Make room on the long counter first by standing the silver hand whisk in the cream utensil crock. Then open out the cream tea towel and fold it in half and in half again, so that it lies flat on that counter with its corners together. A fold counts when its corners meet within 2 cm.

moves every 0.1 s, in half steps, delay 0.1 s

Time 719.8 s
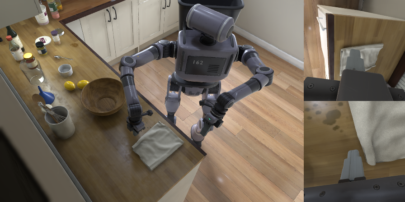C551 R490783422500600500565500424000e475722491 L572757403465589470429454446000e650711462

R575494550501500498525
R576500548
R578502549501500498514
R578502549e502490501
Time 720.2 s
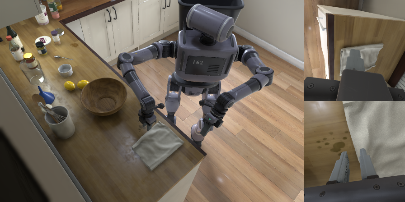C551 R507782433500600499565500424039e471719496 L572757403465589470429454446000e650711462

R576504548501500498505e508486495
R560514540
R541522528
R523526517
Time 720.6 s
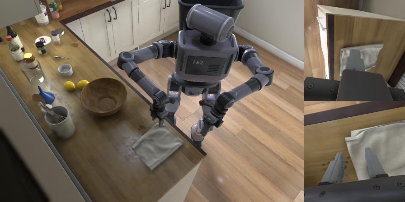C551 R519784441500600499565500424044e472717495 L573757403465589470429454446000e650711462

R512522507
R503512502
hold
R500500500
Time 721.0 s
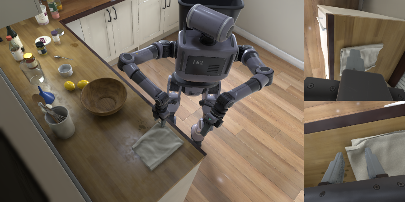C551 R521788443500600500565500424044e473719494 L572757403465589470429454446000e650711462

hold
R500502500500500500497
R501508503
R500514504
R498522506
R501526506
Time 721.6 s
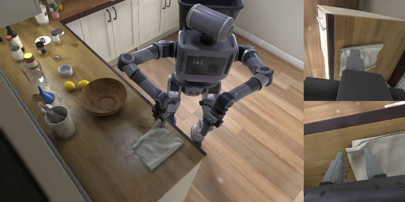C551 R521789443500600500565500424041e472719494 L573757403465589470429454446000e650711462

R501524503
R500520500
R500514500500500500497
R500508500
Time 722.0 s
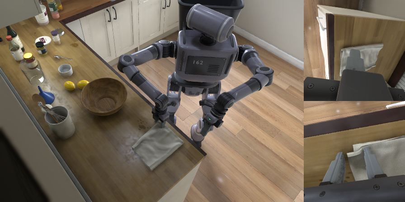C551 R521794444500600500565500424041e472721494 L573757403465589470429454446000e650711462

hold
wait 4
R500502500500500500495
hold
hold
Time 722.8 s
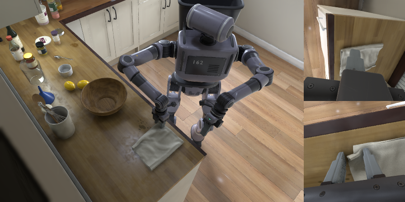C551 R522795443500600500565500424038e472722494 L572757403465589470429454446000e650711462

hold
R500502500500500500492
R503502499
R504500498500500500495
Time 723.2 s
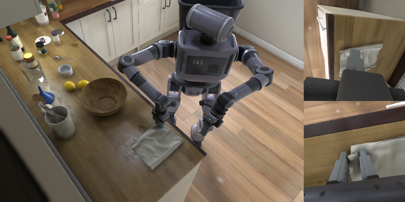C551 R522795443500600499565499424025e472722494 L572757403465589470429454446000e650711462

R504500493
R504500493
R506500494
hold
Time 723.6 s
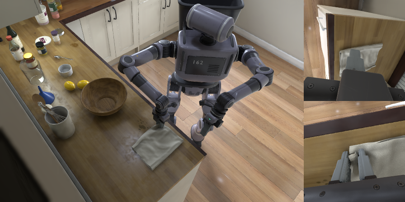C551 R522795443500600500565500424020e473722493 L572757403465589470429454446000e650711462

hold
R499500497
hold
hold
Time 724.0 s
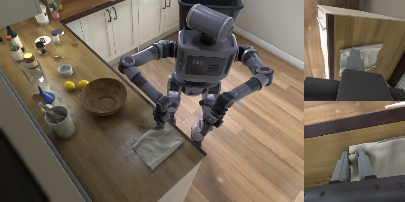C551 R523795442500600499565499424020e474722492 L572757403465589470429454446000e650711462

hold
R500500500500500500492
hold
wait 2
R500502500500500500495
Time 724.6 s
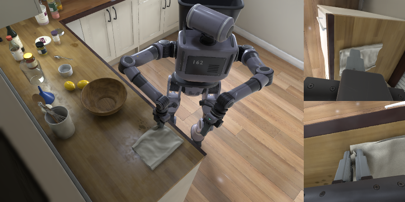C551 R523795442500600500565500424013e474722492 L572757403465589470429454446000e650711462

R501502498
R504502498
R505502496
R503502495
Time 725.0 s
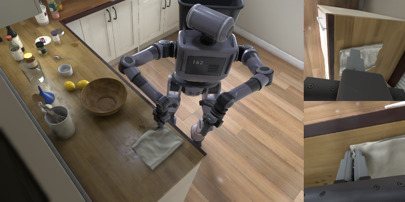C551 R523795442500600499565499424009e474722492 L572757403465589470429454446000e650711462

R503502495
R504502498
hold
R501502498
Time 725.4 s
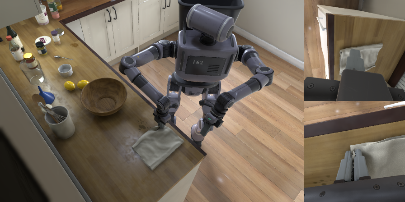C551 R524795441500600500565500424009e475722491 L572757403465589470429454446000e650711462

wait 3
R500500500500500500508
R500498500500500500518
R500498500
R497496501500500500522
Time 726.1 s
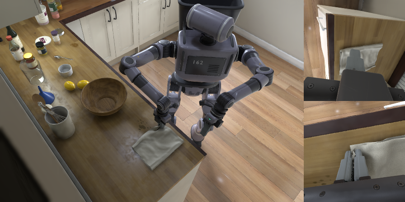C551 R524795441500600500565500424008e475722491 L572757403465589470429454446000e650711462

R496496502
R497496505
R496496507
R494496506
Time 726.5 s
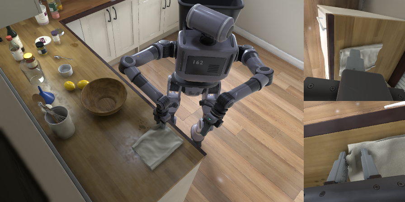C551 R523794442500600500565500424030e474722492 L572757403465589470429454446000e650711462

R495490504
R498484503
R499476502
R500470500
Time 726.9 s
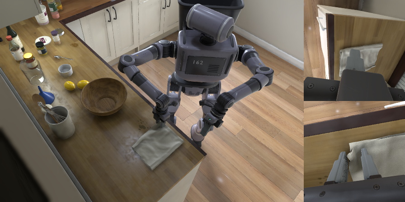C551 R522792442500600499565500424030e473721493 L572757403465589470429454446000e650711462

R501470498
R500474500
R500484500
hold
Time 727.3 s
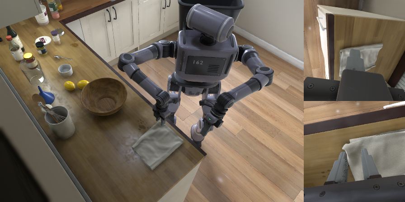C551 R522786443500600499565500424030e473719494 L572757403465589470429454446000e650711462

hold
R500500500
hold
R494500501
R489500502e496494507
R479500508
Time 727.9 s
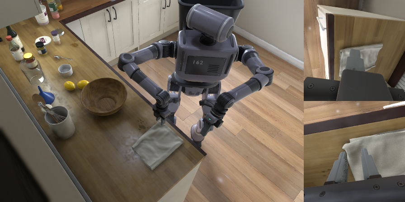C551 R522785443500600500565500424030e473719495 L573757403465589470429454446000e650711462

R470500510
R459500512
R452500512
R455500514
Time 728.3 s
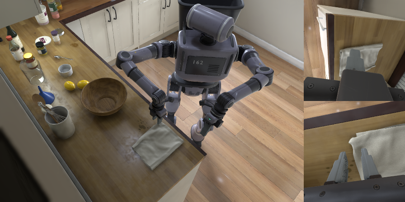C551 R516785444500600499565500424030e469719499 L572757403465589470429454446000e650711462

R464500513
R474500507
R486502503
R494500501
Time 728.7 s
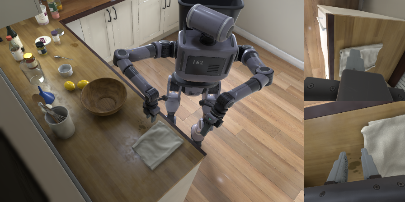C551 R508785447500600499565500424030e465720505 L572757403465589470429454446000e650711462

R497500501
hold
hold
R506502499500500500503
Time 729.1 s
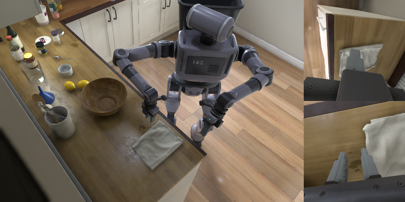C551 R507785447500600500565500424030e465720505 L572757403465589470429454446000e650711462

R513502499500500500510
R524502496
R533504493500500500521
R544506490
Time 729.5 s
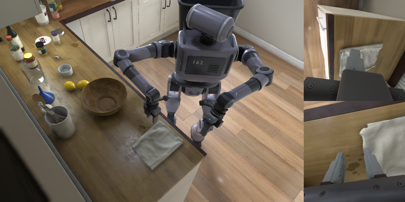C551 R511786446500600500565500424051e466720503 L572757403465589470429454446000e650711462

R551506490500500500509e526492467
R550510492e529490466
R543514492
R525522494
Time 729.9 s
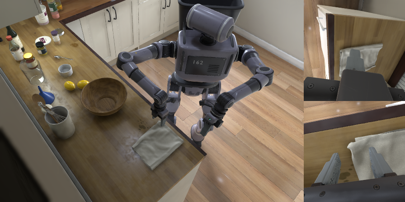C551 R522788444500600500565500424060e472719495 L573757403465589470429454446000e650711462

R508528498
R500526500
R499522502
R500516500
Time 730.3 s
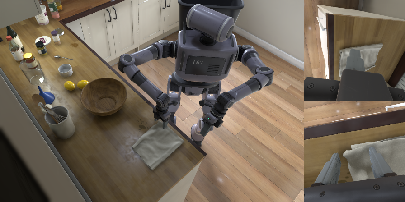C551 R523793444500600500565500424060e473721494 L572757403465589470429454446000e650711462

R500510500
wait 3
R500500500500500500493
R500502500
hold
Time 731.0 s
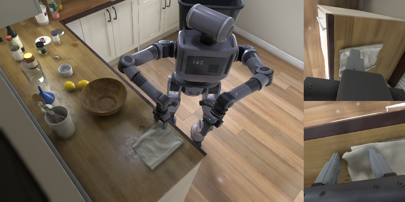C551 R523795444500600500565500424060e473721493 L572757403465589470429454446000e650711462

hold
hold
hold
R501500498500500500493
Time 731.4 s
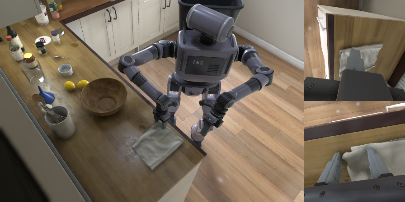C551 R523795444500600499565500424053e473721493 L572757403465589470429454446000e650711462

R502500497
R506500494500500500490
R506500494500500500490
R506500494500500500495
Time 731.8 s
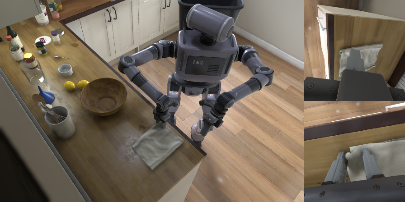C551 R524795443500600500565500424036e473721493 L572757403465589470429454446000e650711462

R504500493
R504500493
R506500494
R506500494
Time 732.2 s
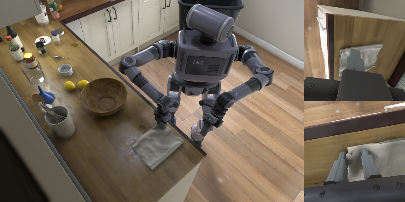C551 R525795442500600500565500424031e475722491 L572757403465589470429454446000e650711462

hold
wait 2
R500500500500500500490
R500500500500500500490
R500500500500500500490
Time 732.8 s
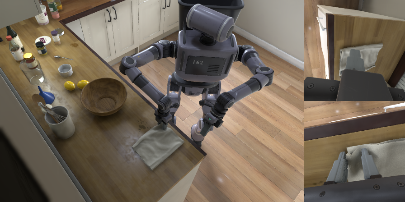C551 R525795441500600500565500424031e475722491 L572757403465589470429454446000e650711462

hold
R500500500500500500503
hold
R500500500500500500493
R502500497
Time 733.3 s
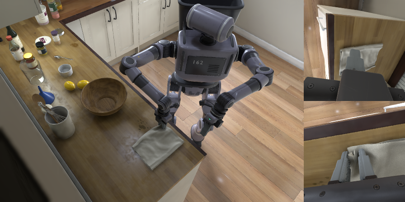C551 R525795441500600500565500424025e475722491 L572757403465589470429454446000e650711462

R503500495500500500490
R505500496500500500490
R505500496500500500493
R503500495500500500493
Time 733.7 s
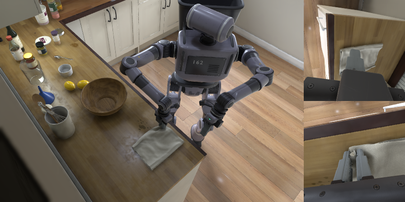C551 R526795440500600500565500424015e476722490 L572757403465589470429454446000e650711462

R503500495500500500493
R503500495
hold
hold
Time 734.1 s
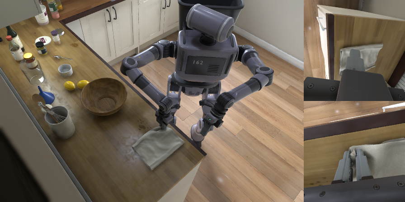C551 R527795439500600500565500424007e477722489 L572757403465589470429454446000e650711462

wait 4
R500500500500500500510
R500498500500500500522
R500496500
R500494500500500500528
R500494500
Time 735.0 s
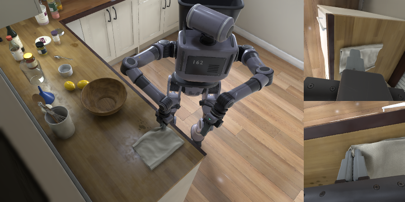C551 R527794439500600500565500424030e477721489 L572757403465589470429454446000e650711462

R500494500500500500506
R499494502
R499492502
R500484500
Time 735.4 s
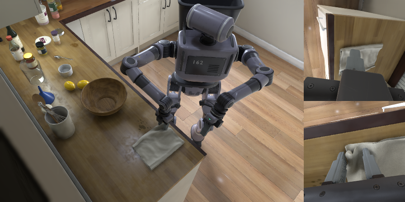C551 R527793440500600500565500424036e477721490 L572757403465589470429454446000e650711462

R500478500
R500474500
R500472500
R500472500
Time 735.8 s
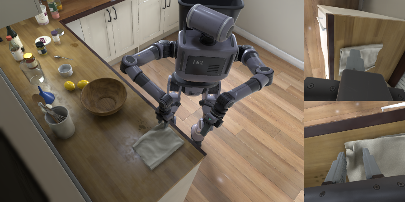C551 R527788440500600500565500424036e476719490 L572757403465589470429454446000e650711462

R500476500
R500486500
hold
hold
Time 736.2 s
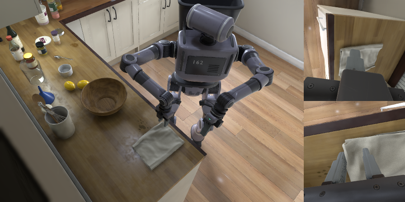C551 R526784440500600500565500424036e476718491 L572757403465589470429454446000e650711462

R490498496
R478496493
R460496489e490494512
R442494482e484498518
